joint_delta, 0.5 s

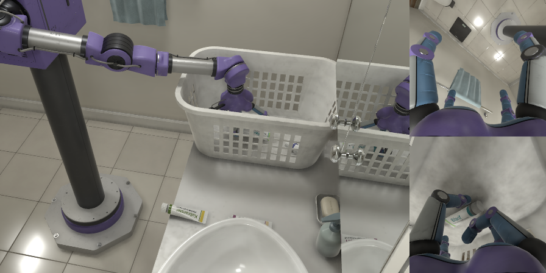R joints 67 -17 13 19 -92 -50, 778 -32 856, 9 0 -100, -7 100 0, 51, tips 0 -34 177, -26 0 113, 0 37 179, -140 0 161. L joints 24 138 127 -70 103 -98, 329 363 1307, 0 0 -100, 0 -100 0, 195, tips 0 110 179, 110 0 179, 0 -110 179, -110 0 179. Camera 931 -1228 1968, -17 70 -70, 97 23 0

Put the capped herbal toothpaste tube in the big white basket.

R479500593537404529503t500498502i500500500m500501501r500500499
